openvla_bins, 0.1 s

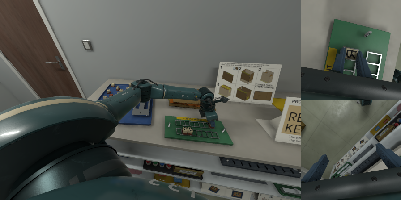R 429 247 45, 0 79 61, -72 -43 55, 110. L 354 131 580, 47 73 49, -12 61 -79, 24. Base. Head 44 38. Camera 1371, 0 -79 -61

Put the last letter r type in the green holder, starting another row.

128 128 128 128 128 128 255 128 128 128 128 128 128 25 128 128 128 128 128
